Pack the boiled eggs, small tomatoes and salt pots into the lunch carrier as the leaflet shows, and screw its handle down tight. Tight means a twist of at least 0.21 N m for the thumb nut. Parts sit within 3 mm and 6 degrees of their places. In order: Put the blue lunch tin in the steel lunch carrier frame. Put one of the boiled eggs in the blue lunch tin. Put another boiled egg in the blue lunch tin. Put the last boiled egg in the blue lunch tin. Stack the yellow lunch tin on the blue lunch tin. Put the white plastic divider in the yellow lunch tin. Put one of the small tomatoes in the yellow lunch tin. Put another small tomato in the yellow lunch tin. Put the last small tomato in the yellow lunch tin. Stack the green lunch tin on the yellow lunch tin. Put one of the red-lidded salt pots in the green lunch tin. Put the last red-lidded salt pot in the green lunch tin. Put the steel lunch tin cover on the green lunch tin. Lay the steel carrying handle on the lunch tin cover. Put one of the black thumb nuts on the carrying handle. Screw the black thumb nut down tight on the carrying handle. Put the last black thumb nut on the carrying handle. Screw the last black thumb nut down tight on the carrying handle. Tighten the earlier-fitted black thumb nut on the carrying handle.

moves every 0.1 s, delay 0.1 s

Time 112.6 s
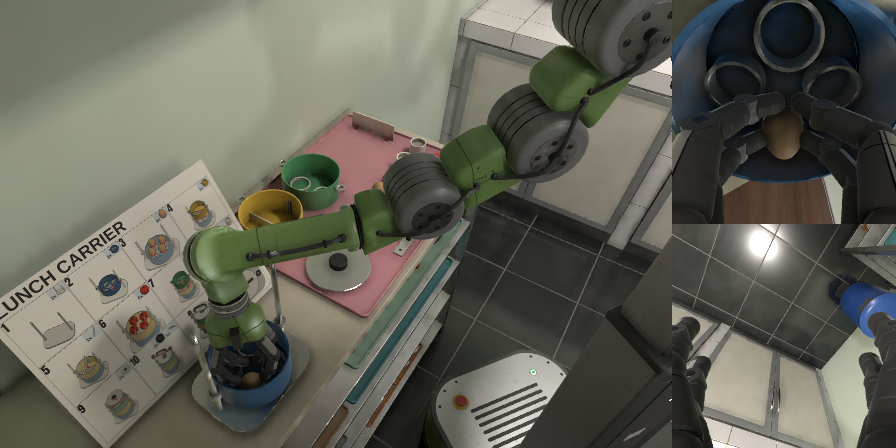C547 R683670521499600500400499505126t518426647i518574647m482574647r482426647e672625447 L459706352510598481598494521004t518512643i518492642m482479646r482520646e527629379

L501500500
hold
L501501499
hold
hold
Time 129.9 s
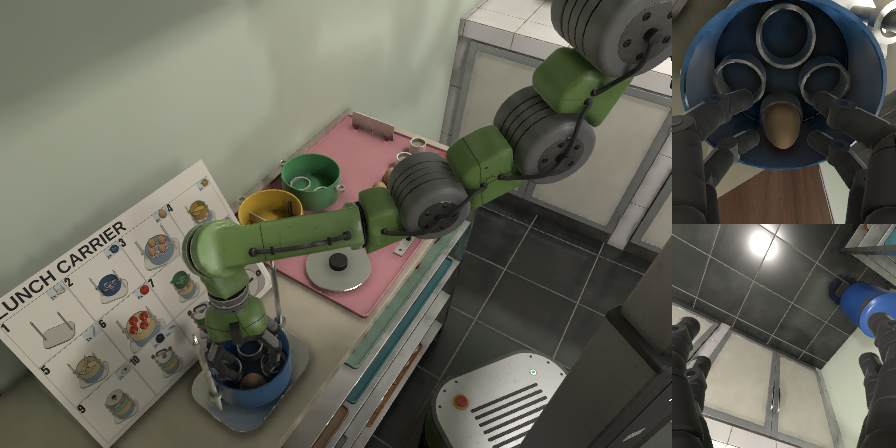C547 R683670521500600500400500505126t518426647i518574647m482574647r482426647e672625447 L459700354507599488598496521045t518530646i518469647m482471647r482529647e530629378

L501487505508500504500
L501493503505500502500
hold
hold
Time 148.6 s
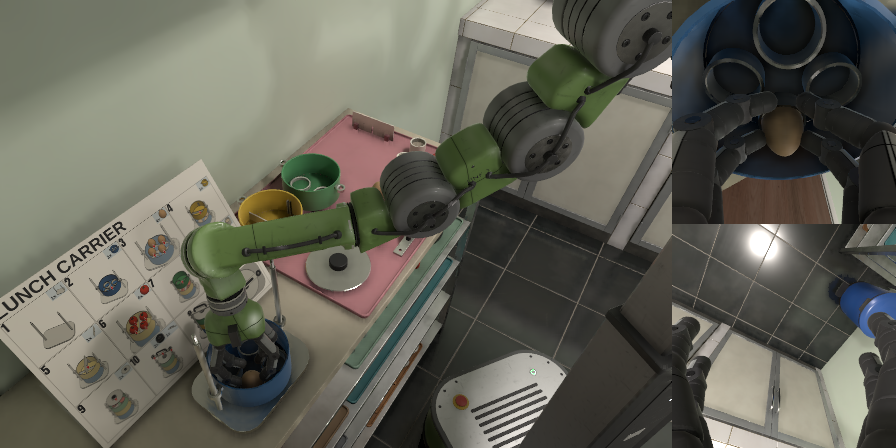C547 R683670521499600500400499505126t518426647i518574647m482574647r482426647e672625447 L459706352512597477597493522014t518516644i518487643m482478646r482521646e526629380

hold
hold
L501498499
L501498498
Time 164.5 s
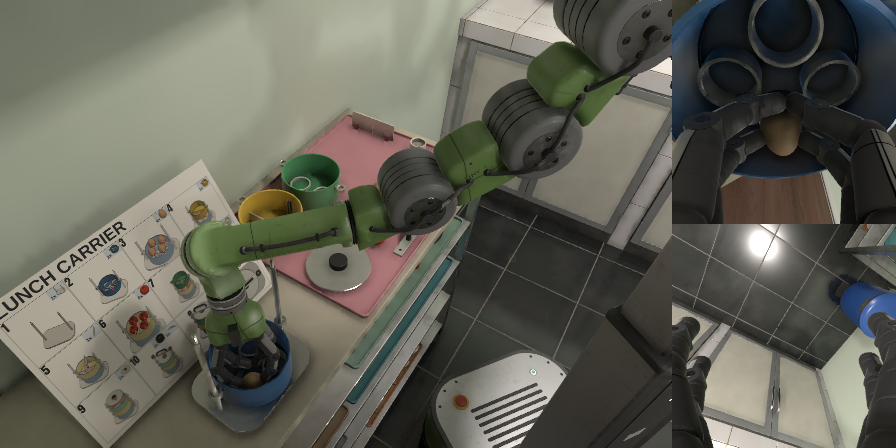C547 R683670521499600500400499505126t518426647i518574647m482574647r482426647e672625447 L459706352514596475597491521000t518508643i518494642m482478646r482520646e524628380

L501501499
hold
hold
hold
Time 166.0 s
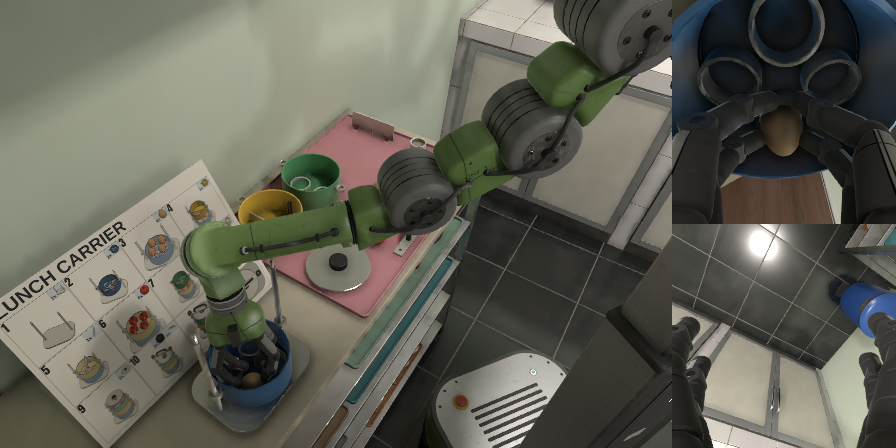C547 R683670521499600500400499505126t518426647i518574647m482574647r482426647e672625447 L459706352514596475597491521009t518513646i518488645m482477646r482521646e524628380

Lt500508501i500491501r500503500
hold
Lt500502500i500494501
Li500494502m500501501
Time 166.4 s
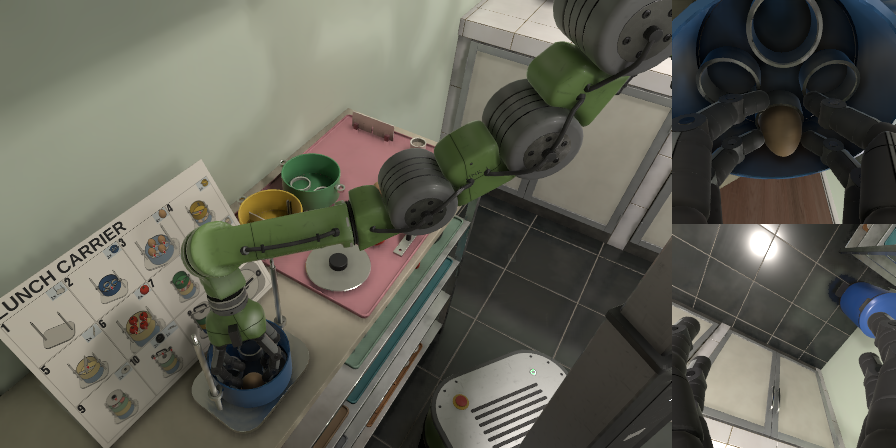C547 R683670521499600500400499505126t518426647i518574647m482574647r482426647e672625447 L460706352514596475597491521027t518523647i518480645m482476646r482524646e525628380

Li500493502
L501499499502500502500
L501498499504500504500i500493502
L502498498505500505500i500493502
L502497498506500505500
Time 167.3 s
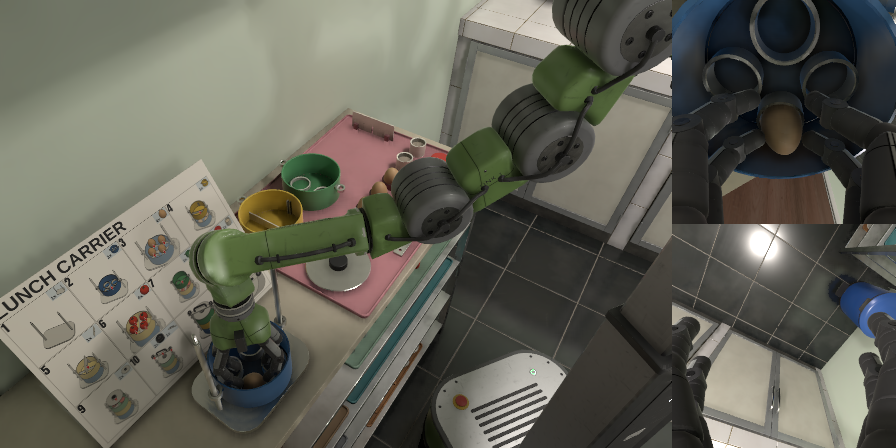C547 R683670521499600500400499505126t518426647i518574647m482574647r482426647e672625447 L460705352507598484598497520033t518523646i518474647m482477647r482524646e530631378

Li500501500m500499500
Li500501500
hold
hold
L501483499
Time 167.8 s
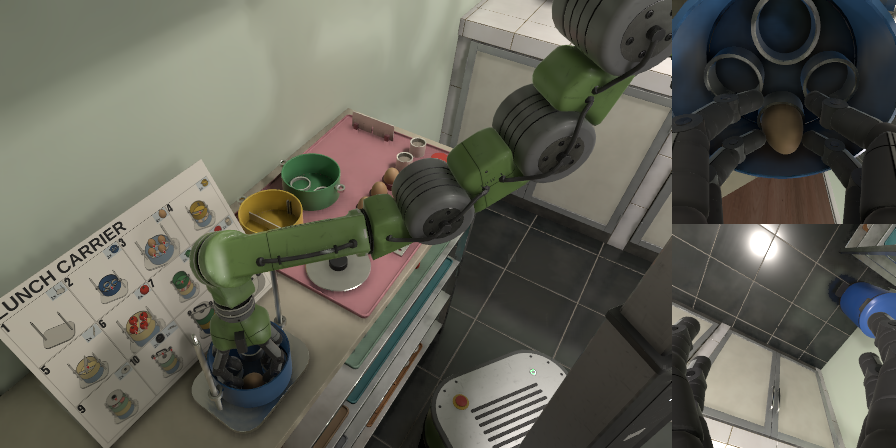C547 R683670521499600500400499505126t518426647i518574647m482574647r482426647e672625447 L460705352506599485598497520031t518523646i518476647m482477646r482524646e530631378

L501468499
L500457499
L501454499
L500450499
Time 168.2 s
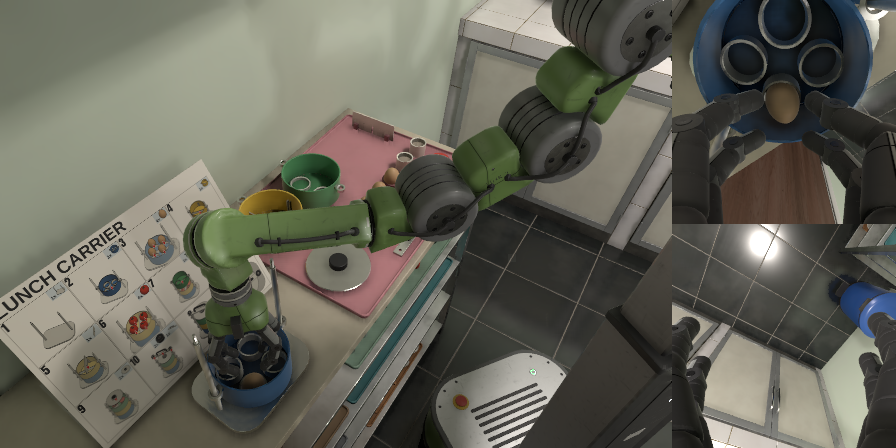C547 R683670521499600500400499505126t518426647i518574647m482574647r482426647e672625447 L459692351505599485598498520031t518523646i518476647m482477646r482524646e531630378

L501450500e497480499
L501451499e496477499
L502451500e496476499
L503451502e496475500
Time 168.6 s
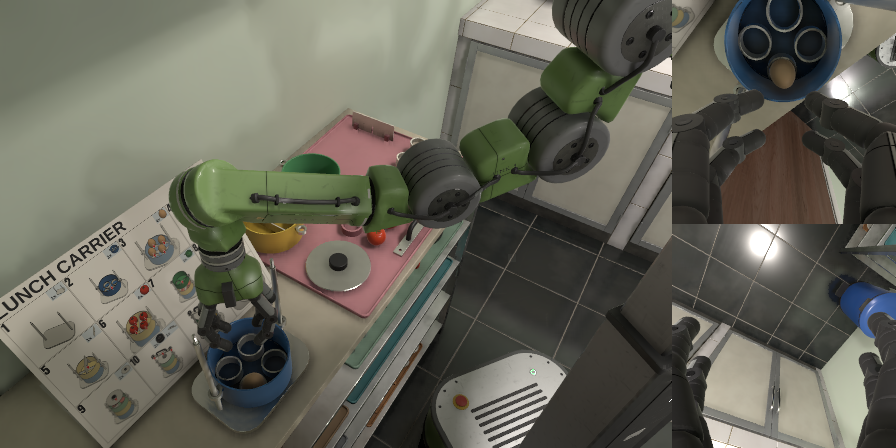C547 R683670521499600500400499505126t518426647i518574647m482574647r482426647e672625447 L459672351505599485598498520031t518523646i518476647m482477646r482524646e531623378

L504451505t500503500i500497500m500497500r500503500
L505457511501503499500t500506500i500495500m500494500r500505500
L507464519501507500500t500505500i500495500
L509475527501512500500
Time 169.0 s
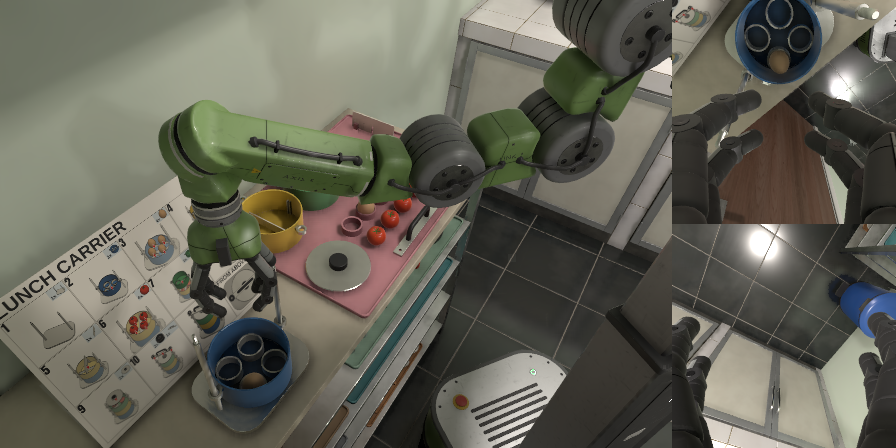C547 R683670521499600500400499505126t518426647i518574647m482574647r482426647e672625447 L461654355505599485598498517038t518527647i518473647m482473646r482527646e530613379

L510483534500516499500
L511490539501519499500
L512493542501519500500
L512495544501519500500
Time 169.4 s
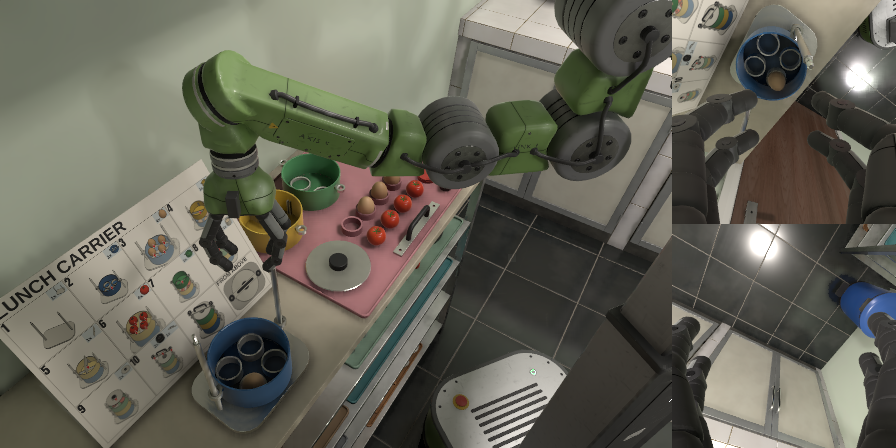C547 R683670521499600500400500505126t518426647i518574647m482574647r482426647e672625447 L464648369501599485600498494042t518529647i518471647m482471646r482529646e536610385

L512495544501519499500
L513496543502520499500
L513498543502520499500
L513500542501519498500
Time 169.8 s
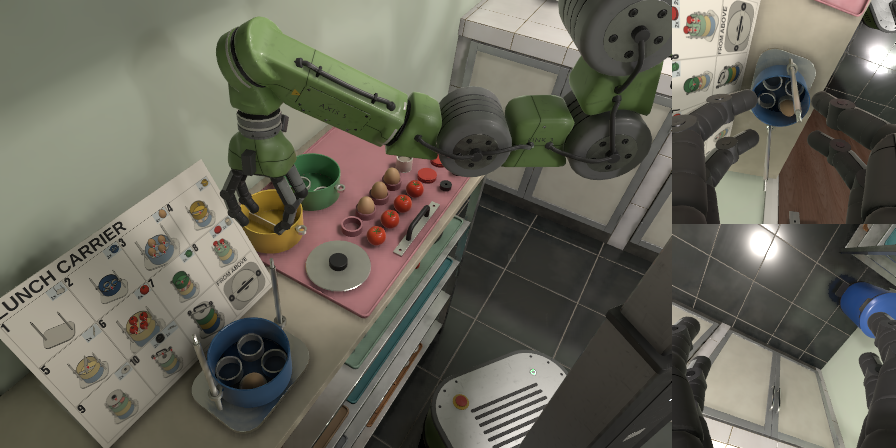C547 R683670521499600500400499505126t518426647i518574647m482574647r482426647e672625447 L469646388497599486594499467042t518529647i518471647m482471646r482529646e542610391

L513502542501519498500
L515505541502519499500
L517509539502519500500
L517512538502519500500
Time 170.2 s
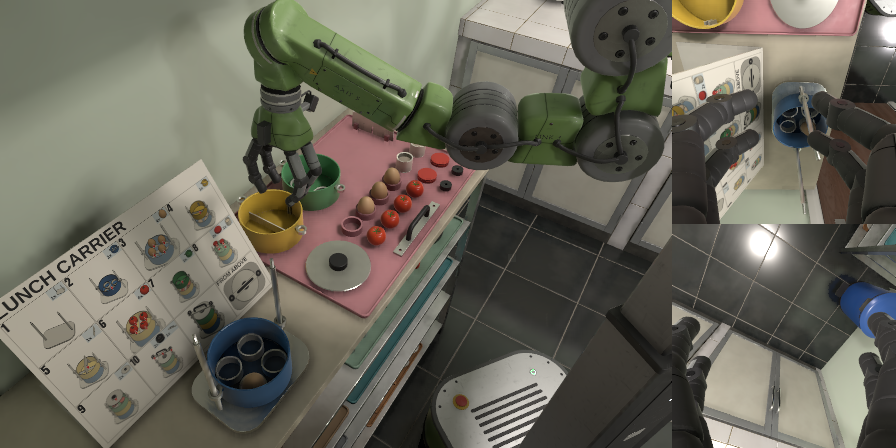C547 R683670521499600500400499505126t518426647i518574647m482574647r482426647e672625447 L474648406495599489581498442042t518529647i518471647m482471646r482529646e547611395

L518515538502519500500
L519519537501519499500
L521525536501519498500
L521529535501519498500
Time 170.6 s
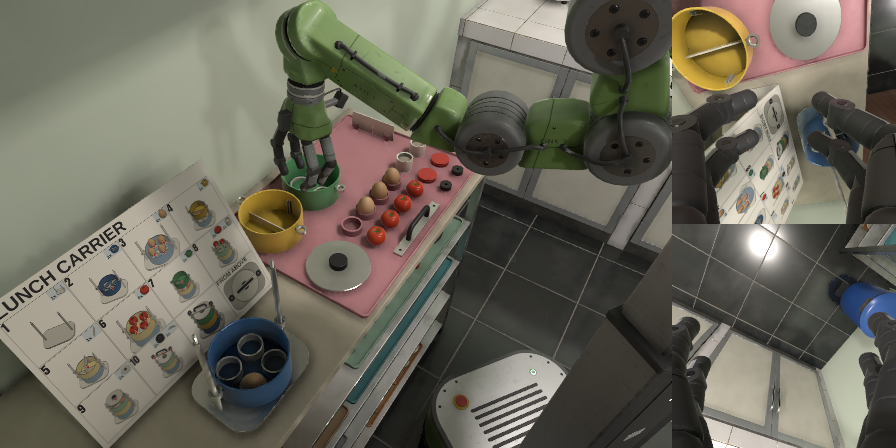C547 R684670521499600500400499505126t518426647i518574647m482574647r482426647e672625447 L481655422493599491562498422042t518529647i518471647m482471646r482529646e553616398

L521533534501519499500
L523535533502519500500
L525537532502519500500
L525538530502519500500
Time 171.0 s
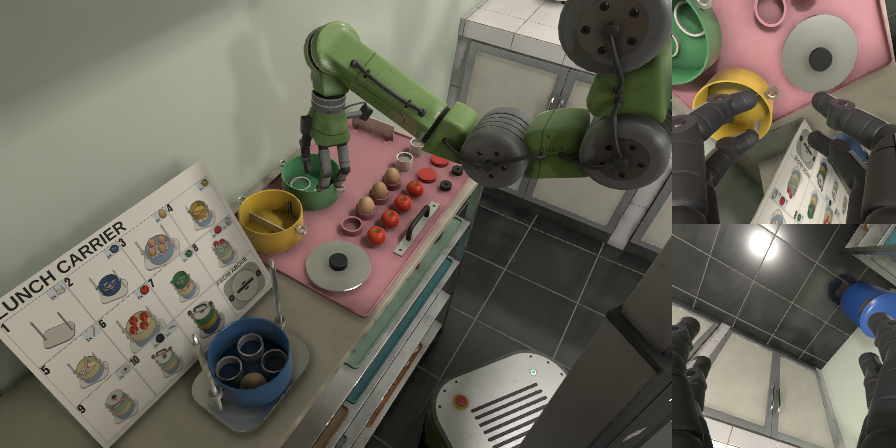C547 R683670521499600500400499505126t518426647i518574647m482574647r482426647e672625447 L490669437492600494539498408042t518529647i518471647m482471646r482529646e558624400

L524538529502519500500
L524539530502519500500
L524538530502519500500
L522535528502517499500
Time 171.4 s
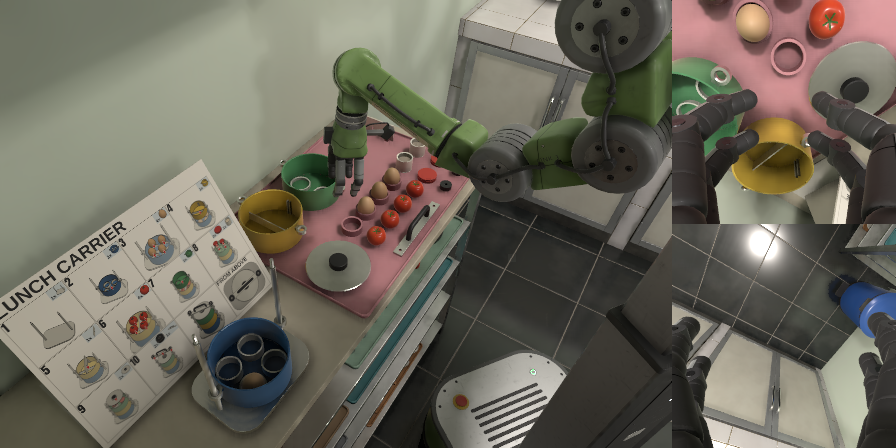C547 R684670521499600500400499505126t518426647i518574647m482574647r482426647e672625447 L500685450491600498512499401042t518529647i518471647m482471646r482529646e563631401

L519531524501515499500
L515524518501512500500
L510517513501509500500
L505509507
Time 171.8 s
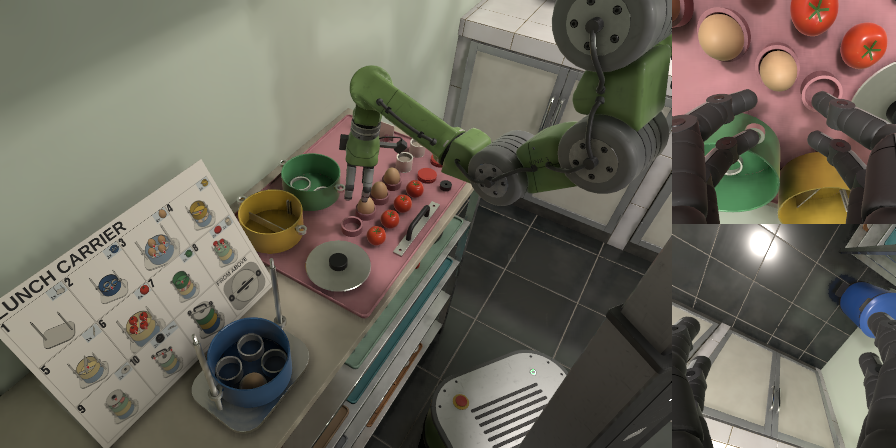C547 R684670521499600500400499505126t518426647i518574647m482574647r482426647e672625447 L508697460492600500492499400042t518529647i518471647m482471646r482529646e564636402

hold
L501500498501500500500
L500499498
L500500499
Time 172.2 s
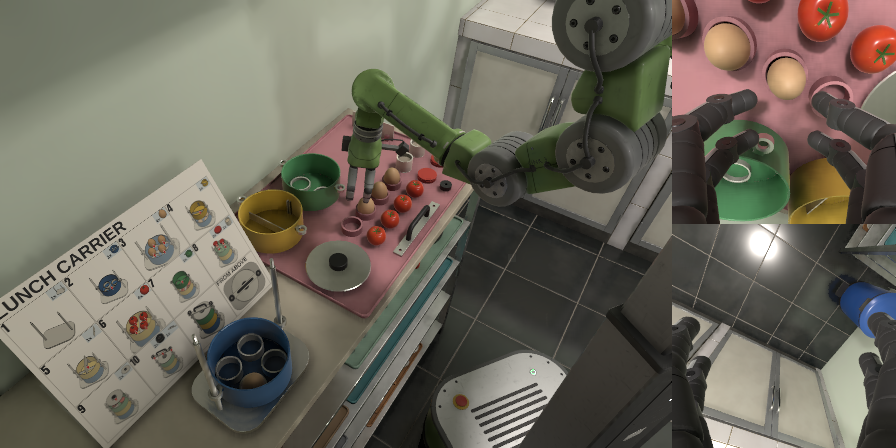C547 R684670521499600500400499505126t518426647i518574647m482574647r482426647e672625447 L509699461492600501490500401042t518529647i518471647m482471646r482529646e564636403

L499507499
L499515497500501499500
L500518497
L500517498
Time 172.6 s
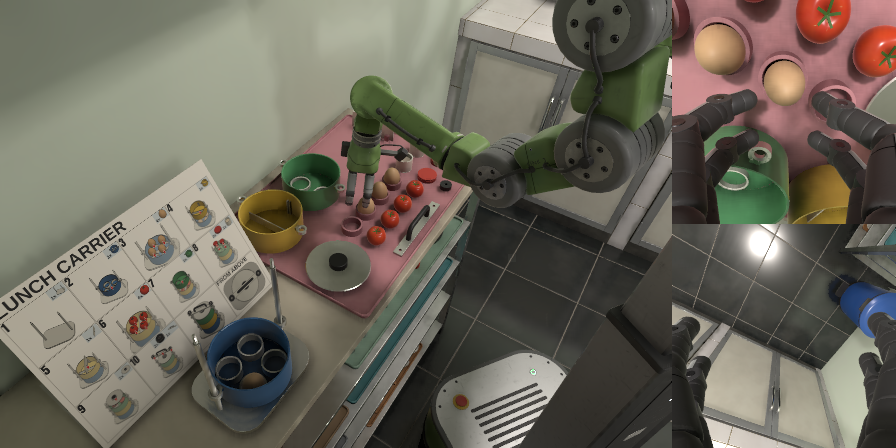C547 R684670521499600500400499505126t518426647i518574647m482574647r482426647e672625447 L508703460493600501489500401042t518529647i518471647m482471646r482529646e564637403

L500514499
L500510499
L500504500501500501500
hold
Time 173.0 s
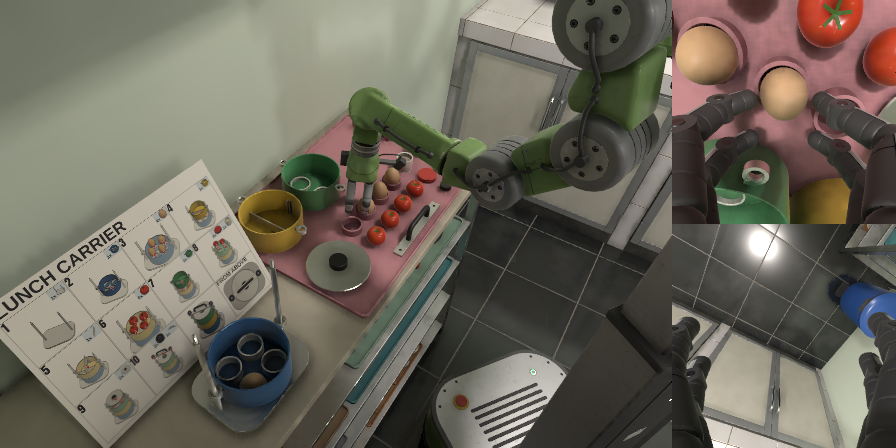C547 R684670521499600500400499505126t518426647i518574647m482574647r482426647e672625447 L508709460493600501489500401042t518529647i518471647m482471646r482529646e564638403

hold
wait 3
L499500499
hold
hold
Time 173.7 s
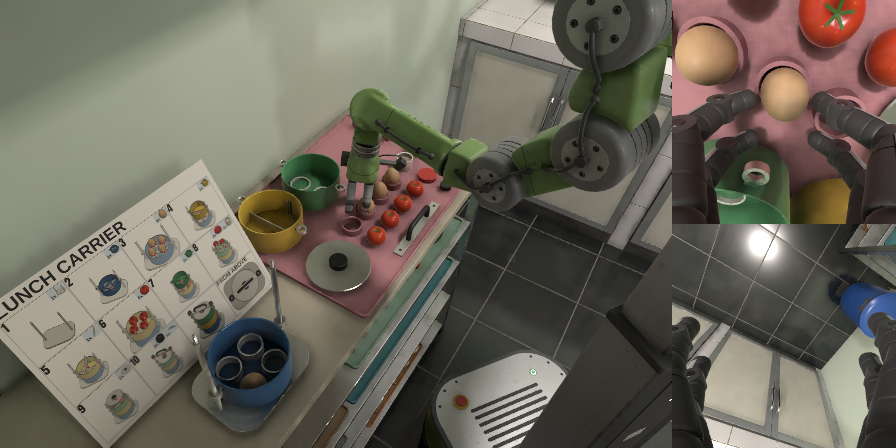C547 R684670521499600500400499505126t518426647i518574647m482574647r482426647e672625447 L508709461493600502489501401042t518529647i518471647m482471646r482529646e564639403

hold
Lt500495500i500506500m500505500r500495500
Lt500489500i500511500m500511500r500489500
Lt500488500i500512500m500512500r500488500
Lt500494500i500502500m500512500r500488500
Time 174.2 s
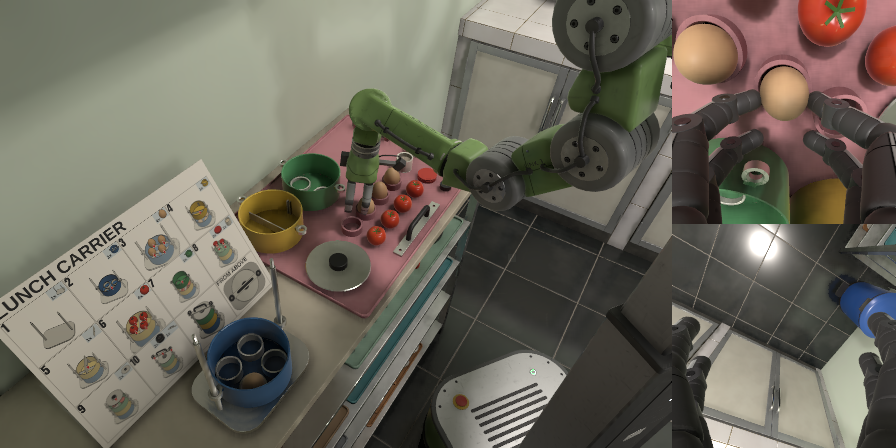C547 R684670521499600500400499505126t518426647i518574647m482574647r482426647e672625447 L508709461493600502489501401032t518523647i518475647m482477647r482523647e564639403

Lt500497499i500506498m500502499r500498499
Lt500492497i500515495m500506497r500494497
Lt500487495i500523492m500512494r500488494
Lt500485494i500523491m500514494r500487494
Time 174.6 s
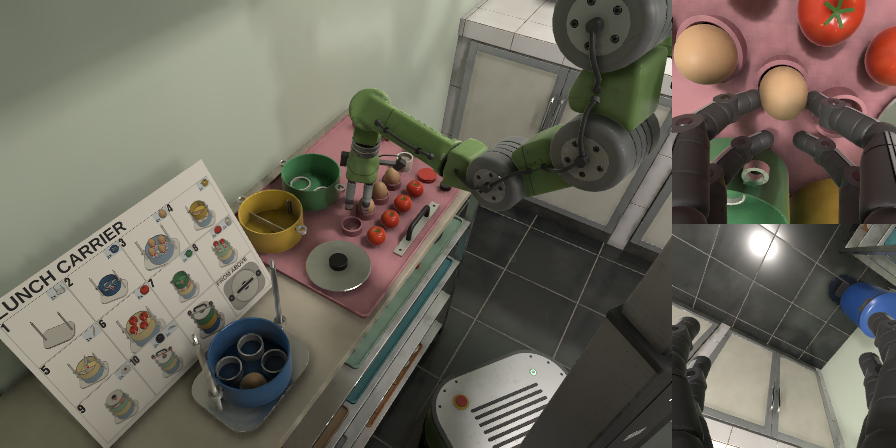C547 R684670521499600500400499505126t518426647i518574647m482574647r482426647e672625447 L508709461493600502489501401031t518523647i518476647m482485645r482515645e564639403

Lt500483494i500525491m500512495r500488495
Lm500506498r500494498
hold
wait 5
L500487499
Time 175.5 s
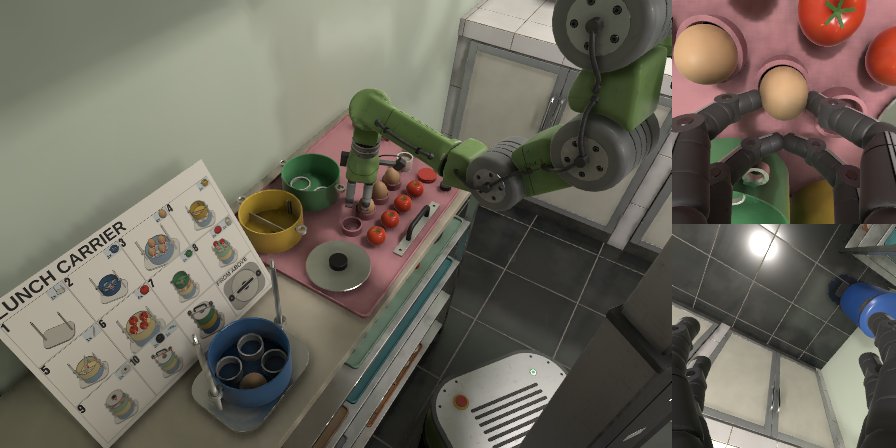C547 R684670521499600500400499505126t518426647i518574647m482574647r482426647e672625447 L508709461493600502489501401029t518522647i518477647m482494642r482506642e564639403

L500475500
L500467499
L499465497
L493461492500503500500
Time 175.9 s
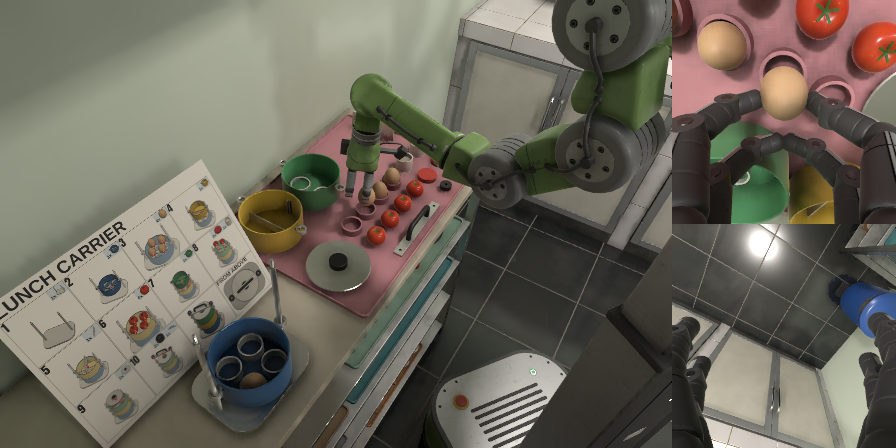C547 R684670521499600500400499505126t518426647i518574647m482574647r482426647e672625447 L508699461492600502489501401029t518522647i518477647m482494642r482506642e564637402

L487460485499506499500
L481465476499511499500
L476470470499515500500
L473475465499518500500
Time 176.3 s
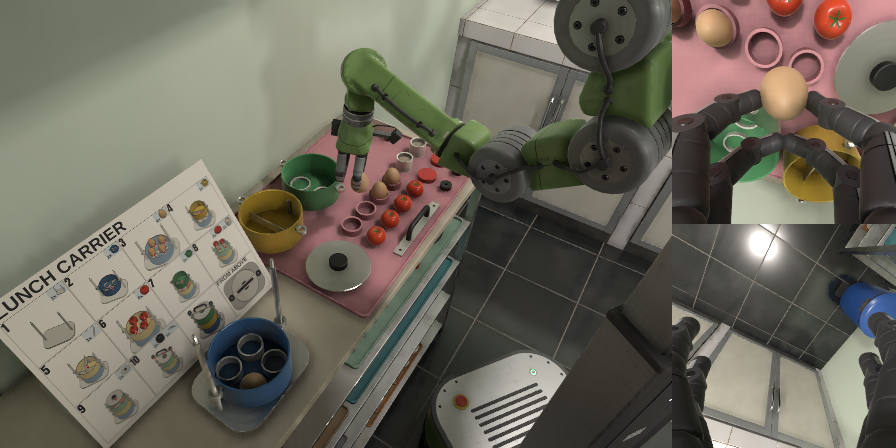C547 R684670521499600500400499505126t518426647i518574647m482574647r482426647e672625447 L502684454493600503478501403029t518522647i518477647m482494642r482506642e563632401

L470477462499519499500
L469478460499519498500
L470478459499518498500
L471477459500518500500
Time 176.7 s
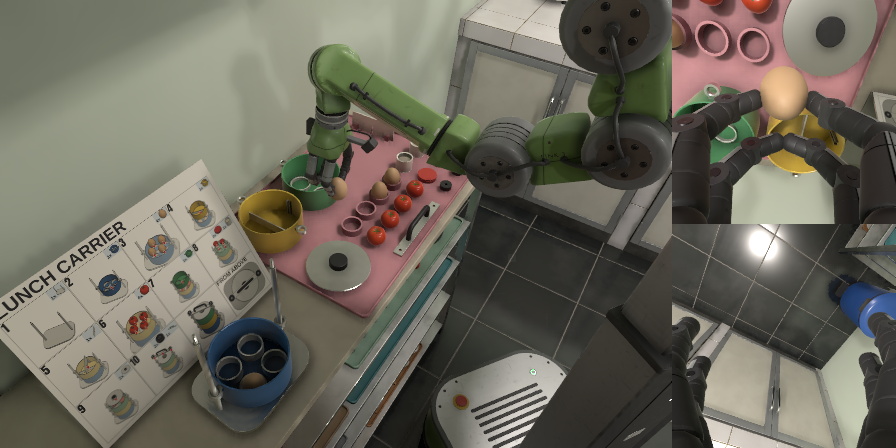C547 R684670521499600500400499505126t518426647i518574647m482574647r482426647e672625447 L490674438495600504453501412029t518522647i518477647m482494642r482506642e560627399

L472477458500518502500
L473477457500518503500
L474478456500518502500
L474478455500517502500
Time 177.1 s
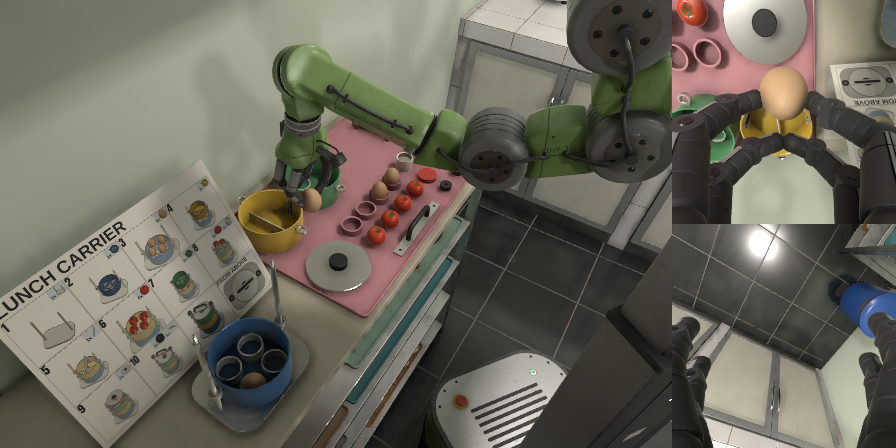C547 R684670521499600500400499505126t518426647i518574647m482574647r482426647e672625447 L479665421495600506432501427029t518522647i518477647m482494642r482506642e554621396

L474477454500517501500
L476477453500517501500
L478478454500517501500
L479479453500517501500
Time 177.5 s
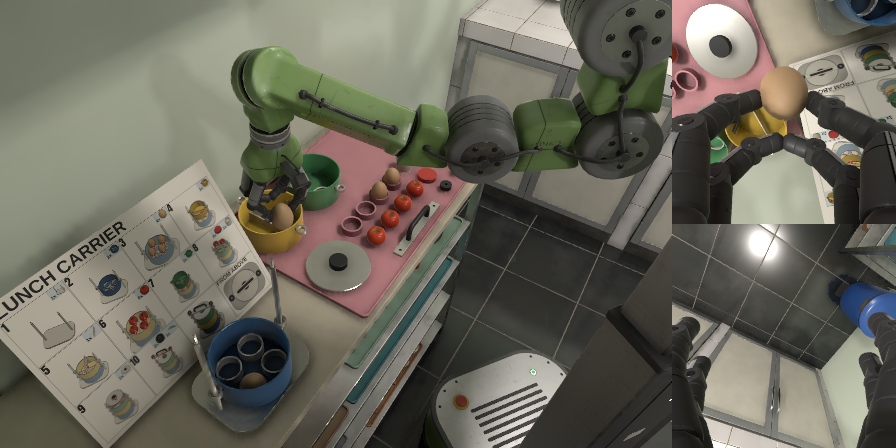C547 R683670521499600500400499505126t518426647i518574647m482574647r482426647e672625447 L468656402495600509416501446029t518522647i518477647m482494642r482506642e546614392

L479480451500517501500
L480483452499517501500
L482489456499517501500
L485503463500514501500
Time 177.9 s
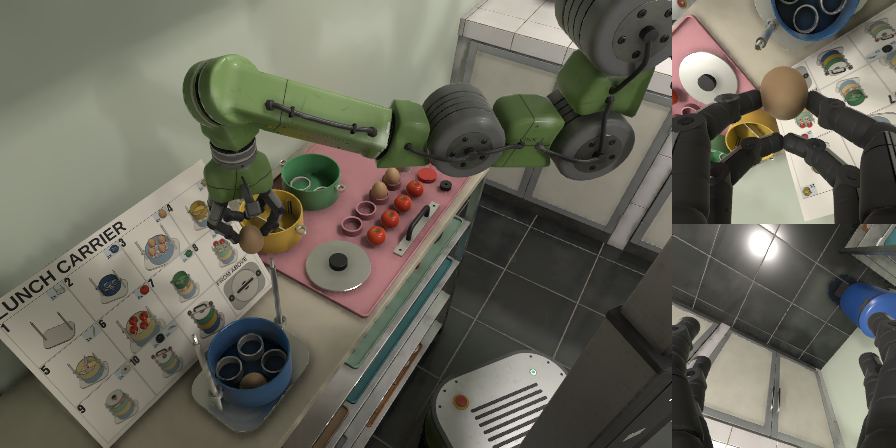C547 R683670521499600500400499505126t518426647i518574647m482574647r482426647e672625447 L460649382497599510405500468029t518522647i518477647m482494642r482506642e537605385

L490519470500509501500
L495536481
L498548492499501501500
L501555499
